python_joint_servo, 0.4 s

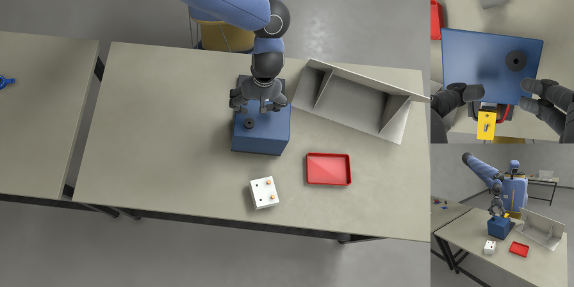R joints 137 15 -117 107 -64 38 -85, 676 29 210, 1 0 -100, -10 -100 0, 50, tips 0 -37 160, 15 35 162, -15 36 162. Torso joints 495. Base. Camera 1124 -106 1192, -32 0 -95, 3 100 -1
arm.servo_j([2.385, 0.265, -2.041, 1.865, -1.125, 0.664, -1.480])
arm.gripper.move(0.050)
arm.move_thumb(0.000, -0.037, 0.160)
arm.move_index(0.015, 0.035, 0.162)
arm.move_middle(-0.015, 0.036, 0.162)
torso.move(0.495)
base.move(0.000, 0.000, 0.000)

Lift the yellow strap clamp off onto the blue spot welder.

arm.servo_j([2.391, 0.259, -1.936, 2.011, -1.098, 0.649, -1.239])
